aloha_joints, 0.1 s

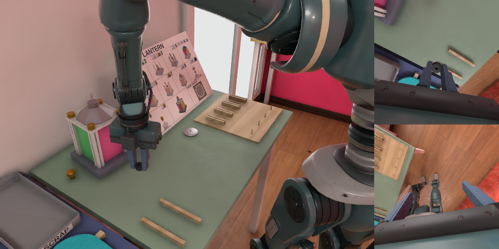R joints 92 52 -62 120 -73 115 -109, 357 -215 416, 0 0 -100, 0 -100 0, 110. L joints 41 125 -101 122 -91 32 -29, 96 531 134, 0 0 -100, -40 -92 0, 20. Torso joints 488. Base. Camera -458 493 614, 82 -12 -55, -15 -99 0
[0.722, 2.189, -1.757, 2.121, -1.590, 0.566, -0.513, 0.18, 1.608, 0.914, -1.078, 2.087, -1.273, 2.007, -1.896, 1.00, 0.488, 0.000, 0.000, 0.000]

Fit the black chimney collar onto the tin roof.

[0.745, 2.235, -1.636, 2.097, -1.451, 0.699, -0.564, 0.12, 1.607, 0.914, -1.079, 2.089, -1.274, 2.006, -1.896, 1.00, 0.489, 0.000, 0.000, 0.000]
